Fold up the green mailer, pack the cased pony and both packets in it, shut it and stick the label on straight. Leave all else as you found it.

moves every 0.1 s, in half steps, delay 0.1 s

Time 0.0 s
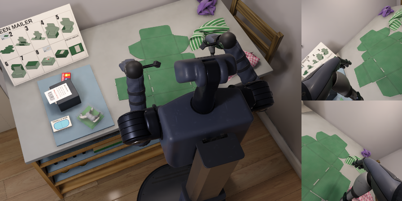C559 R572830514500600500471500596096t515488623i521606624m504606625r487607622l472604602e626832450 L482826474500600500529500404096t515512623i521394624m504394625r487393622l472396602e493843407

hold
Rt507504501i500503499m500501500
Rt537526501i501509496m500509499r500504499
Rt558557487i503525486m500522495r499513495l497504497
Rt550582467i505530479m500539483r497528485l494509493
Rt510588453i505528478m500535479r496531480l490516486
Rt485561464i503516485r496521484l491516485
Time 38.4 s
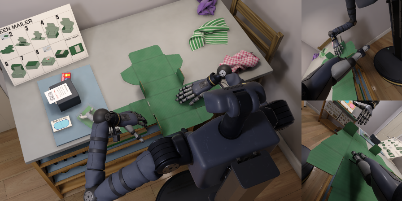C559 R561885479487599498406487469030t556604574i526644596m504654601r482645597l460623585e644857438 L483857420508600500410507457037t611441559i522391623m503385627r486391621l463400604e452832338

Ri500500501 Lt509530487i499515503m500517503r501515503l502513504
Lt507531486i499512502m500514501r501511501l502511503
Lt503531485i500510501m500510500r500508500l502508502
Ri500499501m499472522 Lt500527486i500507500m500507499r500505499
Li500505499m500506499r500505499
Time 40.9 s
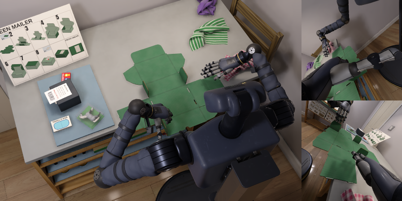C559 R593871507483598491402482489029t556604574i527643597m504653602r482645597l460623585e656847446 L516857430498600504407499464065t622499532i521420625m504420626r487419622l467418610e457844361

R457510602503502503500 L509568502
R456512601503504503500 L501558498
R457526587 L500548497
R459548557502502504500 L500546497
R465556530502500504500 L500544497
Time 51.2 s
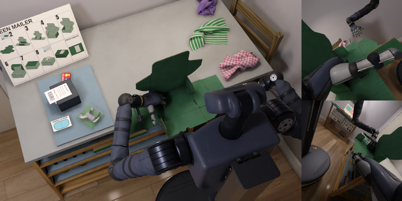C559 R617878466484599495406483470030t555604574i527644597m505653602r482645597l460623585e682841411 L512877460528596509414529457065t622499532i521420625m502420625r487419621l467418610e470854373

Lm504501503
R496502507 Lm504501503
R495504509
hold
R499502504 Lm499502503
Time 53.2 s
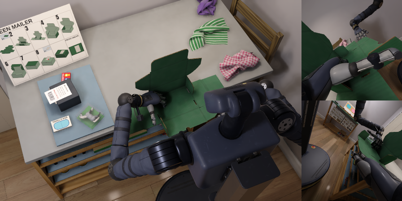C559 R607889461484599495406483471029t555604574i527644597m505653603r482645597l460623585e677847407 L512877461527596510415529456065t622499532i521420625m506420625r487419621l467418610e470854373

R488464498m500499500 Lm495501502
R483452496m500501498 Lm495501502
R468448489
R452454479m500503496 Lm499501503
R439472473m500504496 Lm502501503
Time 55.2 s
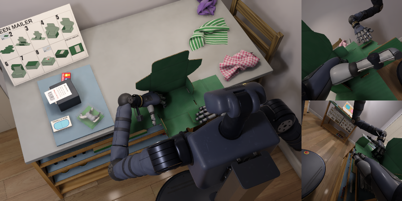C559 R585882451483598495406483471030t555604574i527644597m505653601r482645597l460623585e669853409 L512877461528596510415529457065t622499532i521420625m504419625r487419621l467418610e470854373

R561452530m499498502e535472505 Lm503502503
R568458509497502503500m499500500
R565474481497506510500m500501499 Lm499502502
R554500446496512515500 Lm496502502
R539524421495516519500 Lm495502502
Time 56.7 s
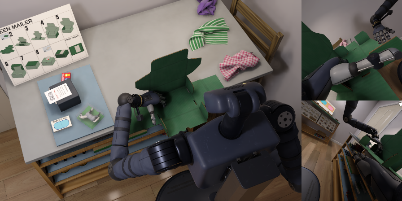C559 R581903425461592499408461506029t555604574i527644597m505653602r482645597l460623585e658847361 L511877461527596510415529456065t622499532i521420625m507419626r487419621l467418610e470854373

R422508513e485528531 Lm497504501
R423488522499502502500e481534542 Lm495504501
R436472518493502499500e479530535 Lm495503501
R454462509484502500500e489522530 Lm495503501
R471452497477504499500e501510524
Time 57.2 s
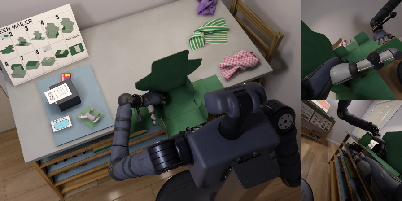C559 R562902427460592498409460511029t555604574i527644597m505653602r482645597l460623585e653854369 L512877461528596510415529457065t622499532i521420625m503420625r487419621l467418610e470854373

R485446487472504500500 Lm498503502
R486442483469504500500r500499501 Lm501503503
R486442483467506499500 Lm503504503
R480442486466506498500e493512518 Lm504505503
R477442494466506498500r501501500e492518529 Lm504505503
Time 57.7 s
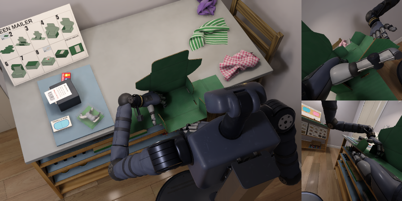C559 R558888422460589477410465524029t555604574i527644597m505653602r482643599l460623585e651856371 L512877461527596510414529457065t622499532i521420625m503420625r487419621l467418610e470854373

R472442503468508497500e484522536
R470444509471508497500r500502498e482524547
R469448521478508495500e480526559 Lm499504502
R472454531485508493500m500503497r500499500e483524571 Lm497503502
R475464537492506494500m500503497e481520564 Lm496503501
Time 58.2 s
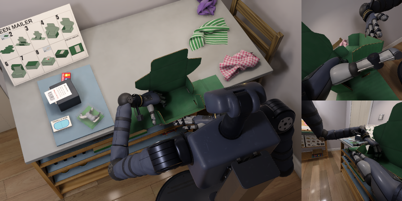C559 R551872422460581456411478540029t555604574i527644597m504652604r483642601l460623585e648862382 L512877461527596510415529456065t622499532i521420625m506420626r487419621l467418610e470854373

R479476535498504496500m500503497r500503497l501498502e476516545 Lm495503501
R487488525r500505495l500502497 Lm496502501
Rm500500499r499506494
Rm500499500r499505495l499503495 Lm500502502
Rm500499501l500503496 Lm502503503
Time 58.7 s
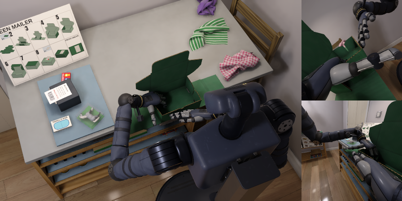C559 R548868427462581455411481542030t555604574i527644597m504654601r483643600l460622586e643865392 L512877460527596509414529457065t622499532i521420625m501419624r487419621l467418610e470854373

Rr498507491 Lt499503506m504504503
Rr498505493l499503497 Lt496504523m505506503
Lt496494527m505506503
Rr498502496l499501499 Lt496486522m503506502
Rr498503495 Lt495479514m500505502
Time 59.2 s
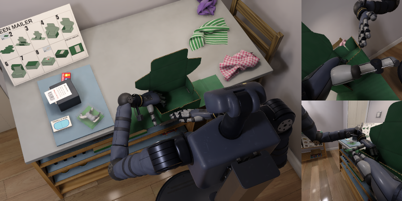C559 R548868427462581455411481542030t555604574i527644597m504653602r483645597l460624584e643865393 L511877461527596510415529456063t618497556i521420625m507420626r487419621l467418610e470854373

Rr498503496 Lt492469514m497505501
Rr498502497l499500499 Lt491472511m495505501
Rr498503497l499500500 Lt491477508m495504501
Lt493485504m495504501
hold
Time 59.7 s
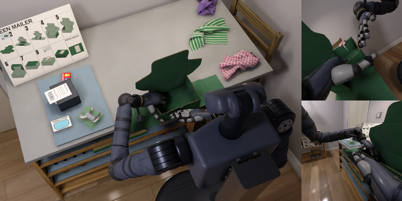C559 R548867427461581455411481542030t555604574i527644597m504653602r483645597l460623584e643865393 L512877461528596510415529457024t608459573i521420625m502420625r487419621l467418610e470854373

Lm499503501
Lt498498500m502503502
Lt500498497m505503503
Lt501498496m505504503
Rl501499501 Lt506508490m505506503
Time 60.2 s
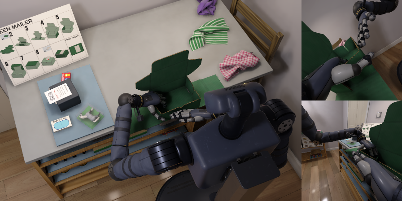C559 R548868427461581455411481542030t555604574i527644597m504653602r482645597l460623584e643865393 L512877461527596510415529457019t605454573i521420625m504419625r487419621l467418610e470854373

Lt504502492
Lm501506502
Lt498501504m499506502
Lt497503508m496505501
Lm495505501
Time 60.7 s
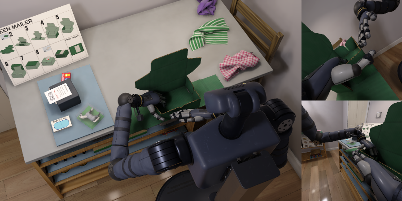C559 R548868427461581455411481542030t555604574i527644597m504653602r483645597l460622585e644865392 L512877461527596510415529456023t609458567i521420625m506420626r487419621l467418610e470854373

Lt498502504m495505501
R498502506r497503497 L497532497m496504501
Lm498504501
Lm500503502
Rr497502498 Lm503503502
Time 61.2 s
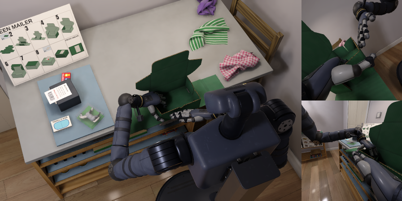C559 R548868427461581455411481542030t555604574i527644597m504653602r482645598l460622585e643865392 L512877460528596509414529457026t606460573i521420625m501420625r487419621l467418610e470854373

Rr498501499 Lm505503503
Rr498501498 Lm505504503
Lt506515495m505505503
Rr497504494 Lt501501498m502505502
Lt493484504m500505502
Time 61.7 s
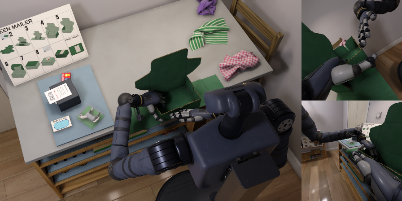C559 R548867427461581456411480542030t555604574i527644597m504653602r483643600l461622586e643865392 L511877461527596510415529456033t609467571i521420625m507420626r487419621l467418610e470854373

Lt487473508m497504501
Rr497505492 Lt485474507m495504501
Rr497504493 Lt482476506m495505500
Rr498504493 Lt481477507m496508500
Rr500503495 Lt481477504m501511499
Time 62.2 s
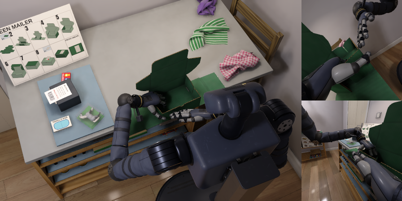C559 R548867427461581456412481542030t555604574i527644597m504653602r480645597l461622586e643865392 L512877460528596510414529457011t600444576i521420625m500416625r487419621l467418610e470854372

R499502504498500499500r502501499 Lt480478504m506513499
Rr502500500 Lt481480504m506514498
Lt485485503m506514498
hold
Rr501500499 Lt501506503m502504501
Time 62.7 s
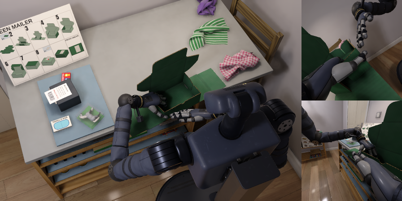C559 R548867427461581456411481543030t555604574i527644597m504653602r482644599l461622586e643865393 L512877460527596510414529458001t595434577i521419625m503417624r487419621l467418610e470854372

R501502506r500500499 Lt506513500i500502500m502506502
R515504513500492500500r500500499 Lt507512497m501507503
R535506521503484500500r500500499 Lt507512496i499503500m500507503
R548508529506478499500r500500499 Li499501500m498507503
R553508533506476499500r500504495 Lt499497499m497508503
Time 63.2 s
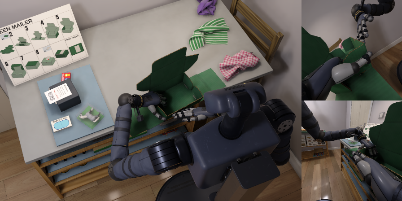C559 R553868429465582454408480535029t555604574i527644597m505653603r483640603l461622586e647864396 L512877461528596510414529457015t604450574i521421625m506419625r487419621l467418610e470854373

R555508534506474499500e537486546 Lt496497504i500498500m496508502
R553508533506474499500l499501499 Lt495499507m495507502
R553508533506476499500 Lt497499504
R555508534506476499500l499501499 Lt499497498m497507501
R562506538510478500500 Lt500497498
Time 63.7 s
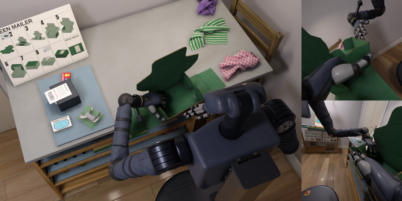C559 R569870437476585453403479512029t555604574i527644597m504653602r483641602l460623585e658860408 L512877460529595509414530458016t601450578i521420625m502419626r487419621l467418610e470854373

R571502546516482500500e542474521 Lt500497498m500507501
R580500550518484500500e544470516 Lt500497499m502506501
R586500553521482499500e548466514 Lm503506501
R591500554523482501500e548462511
R592498555523482501500e545464508
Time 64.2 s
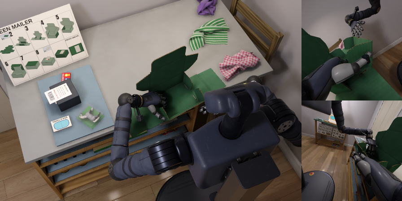C559 R591870449482592464403478491030t555604574i527644597m504653602r483642602l460623585e670852414 L512877461528596510414529457014t603448575i521420625m505419625r487419621l467418610e470854373

R585496560524484499500
R574496571525486498500
R548494586527490496500
R521492597528494494500
R500492604526498493500
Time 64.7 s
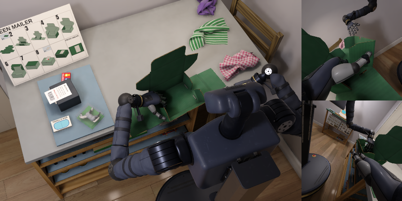C559 R610869466486597483405482475030t555604574i527644597m504653602r483642602l460623585e678844419 L512877461528596510415529457013t603447575i521420625m506419625r487419621l467418610e470854373

R489494605526502493500
R483496605528502494500
R483496605528502494500
R483496605526504493500
R482494604525504495500e461500554
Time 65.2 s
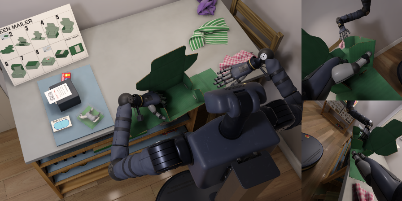C559 R608867497492599510404495472030t555604574i527644597m504653602r483642602l460623585e673842436 L512877461527596510415529457013t603447575i521420625m506419625r487419621l467418610e470854373

R472500601521504497500
R463508596515504497500
R454514591510506498500
R450518586504508498500
R451522576503508500500
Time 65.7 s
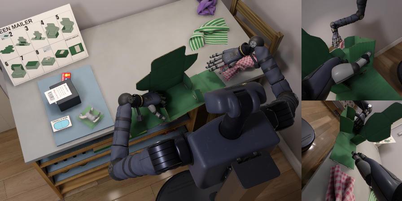C559 R600868523496597524403502476030t555604574i527644597m504653602r483642602l460623585e659841452 L512877461527596510415529457013t603447575i521420625m506419625r487419621l467418610e470854373

R452526564502506501500
R467536540
R486548517500502500500
R499552502 Lt501497496m498501500
R501546498 Lt501496495m496501500
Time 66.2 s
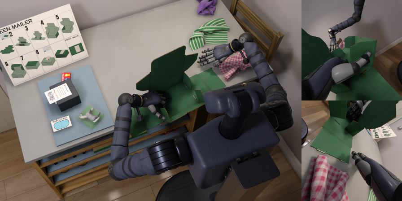C559 R593875534497597524402502480030t555604574i527644597m504653602r483642602l460623585e647840460 L512877461527596510415529457013t603447575i521420625m506419625r487419621l467418610e470854373

R505530494 Lt501496494m495502501
R507512488 Lm495504502
R511502486 Lt500499499i501501500m496507503
R510502488 L496530502490500502500t499500501i502502500m498508503
R509504492 L495530503490502502500t499500503i501501500m500507503
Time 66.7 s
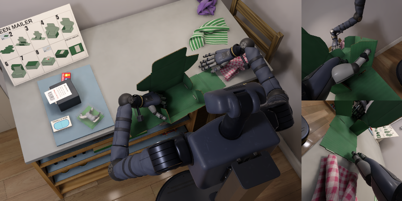C559 R595881530497597525402502480030t555604574i527644597m504653602r483642602l460623585e650843457 L512877460527596509414529457010t604444569i521420625m502418624r487419621l467418610e470854373

R509504495 L493532505490502502500t498500504m502507503
R511506493 L492532504491504505500t498501504i499499500m504507503
R512506489i501499501 L492534504491506505500t498501504m504506502
R512504489 L492534504489508504500t498502504
R513504490 L496534502489508504500t498502505m500506501
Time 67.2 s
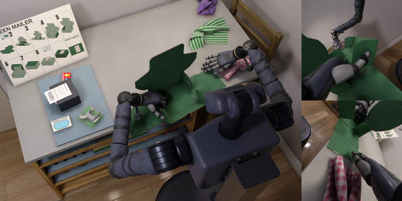C559 R598881527497597525402502480030t555604574i526644596m504653602r483642602l460623585e653844454 L511877462528596509412529462010t602445575i521420625m507420626r487419621l467418610e470853375

R512504492 L496534502489508504500t498502505m497505500
R510504490i501499502 L496534502489508504500t498502504m495505499
R506504492 L495534503489506504500
R504504495 L493534505489504501500m495504499
Ri501499501 Lm496503500
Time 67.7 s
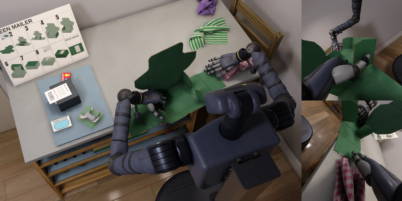C559 R601881524497597525402502480030t555604574i526644597m504654602r483642602l460623585e657844450 L511877462527596507410528467013t599448581i521420625m504420625r487419621l467418610e469852378

R499506504 Lt501499498
Ri502500500 Lt502498495m500501502
Ri502500500 Lm503500503
Ri502500500 Lt510517495m505500503
Ri501498501 Lt519532481m505500503
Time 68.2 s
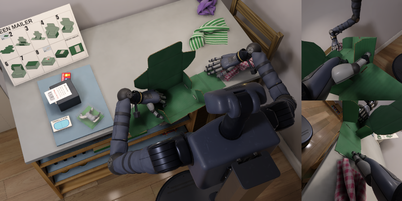C559 R602881523497597525402502480030t555604574i527645596m504654601r483642601l460623585e658844450 L511877463526596507409527468011t601446577i521420625m503420625r487419621l467418610e469852379

Lt517532480m505499502
Ri501499500m500499501 L498534496487502500500t511532474
Ri500498502 Lt504528472m502498502
Ri500499501 L502534494t502520478m498498501
Rm500499502 L502534494t501509484m495499501
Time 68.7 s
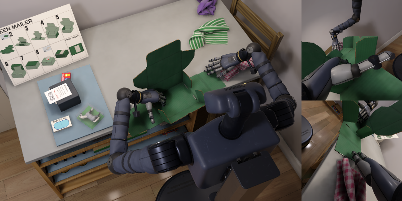C559 R602881523497597524402501480030t555604574i527644596m504654601r483642601l460623585e658844450 L510876463526596507409527467060t622495542i521420625m507419626r487419621l467418610e469852379

Ri500499502 Lm494499500
Lm494500500
Ri500498502m501499501
Ri500498502m501500500 Lm499501501
Ri500498502 Lm503501502
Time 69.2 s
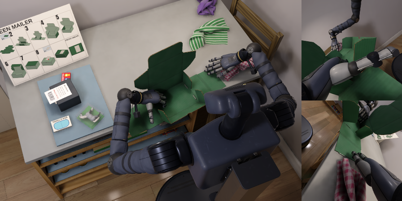C559 R602881523496597525402501480030t555604574i527643597m504654602r483642601l460623585e658844450 L511877462526596507409527468060t623495534i521420625m501419624r487419621l467418610e469852379

Ri500497503 Lm505502503
Rm501499501 Lm505503503
R496502505 Lm505504503
R489492514504492498500i500498503 Lm505504502
R477478525508486499500m500500499 Lm503504501
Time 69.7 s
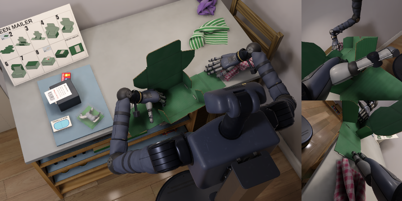C559 R601880524496597525402501480029t555604574i527642598m505653602r483642601l460623585e658844450 L510876463526596507409527467060t623495534i521420625m506420626r487419621l467418610e469852379

R468476536508488499500i499500500m500500499 L501530493m500503500
R464482543506492499500i500502498m499500499 L500524490m497502499
R466496545503500500500 L502518491m495502498
R470510540502506501500i500502498 L502512494m495502497
R484526523502506501500 L501510496m496502498
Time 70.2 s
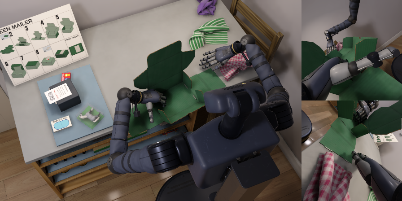C559 R594876533495595530404503473029t555604574i527643597m504653602r483642601l460623585e650841458 L511876462526596506409526467061t623495534i521420625m504420625r487419621l467418610e469852379

R499534504500506500500 Lm500499500
R506526489 Lm502498502
R499492502500498500500 L500500500500500500500m503498502
Ri501499501
hold
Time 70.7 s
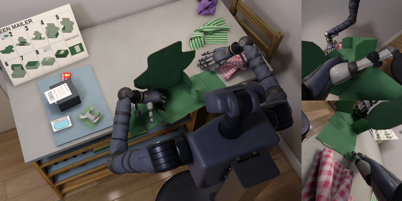C559 R593879535495595530403503475030t555604574i526644596m504653602r483642601l460623585e648842459 L511876462525597505409525467061t623496534i521420625m503420625r487419621l467418610e469852379

R500502500
hold
R501502498
R507510488502502501500 L501510498495500496500
R516516477502504501500 L503514497494502495500
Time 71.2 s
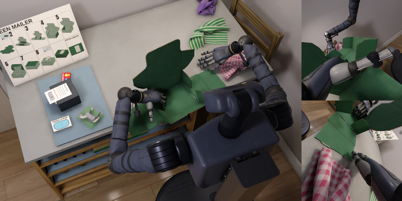C559 R593880535495595530403503475029t555604574i527643597m504653602r483642601l460623585e647841459 L511876462525597505409525467061t623496533i521420625m504419625r487419621l467418610e469852379

R518512478 L503514497
R513506485
R509504489
R509506489
R511504486
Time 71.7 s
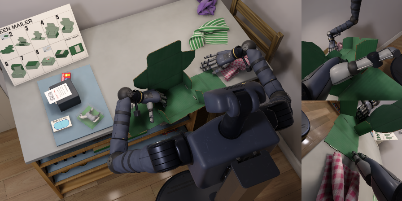C559 R596881530495595531403502477030t555604574i526644596m504653602r483642601l460623585e652844454 L512876462526596504409526468062t623496533i521420625m504419625r487419621l467418610e469852379

R514504483 L498514499494500498500
R517504483i502498502m501499502
R517504483i503498502m501500500
R517502483
R515504481i503498502
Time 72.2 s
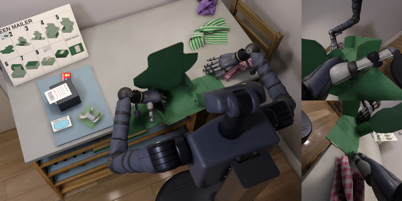C559 R600881526495595531403502477030t555604574i526644596m504653602r483642601l460623585e657844450 L511876462526596504409526468062t623496533i521420625m504419625r487419621l467418610e469852379

R514502483
R511502483i503498503
R509504486i503498503
R505504491
R504504495
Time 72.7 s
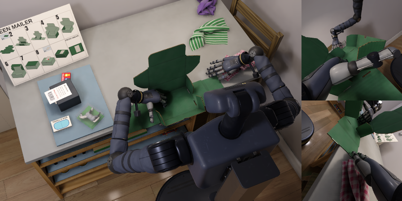C559 R604881521495595531403502477030t555604574i526644596m505653601r483642601l460623585e662845446 L512876462526596504409526468062t623496533i521420625m504419625r487419621l467418610e469852379

R503504497i503498502
Ri503497503
Ri503498502
Ri503497503
hold
R499498502
R499478507
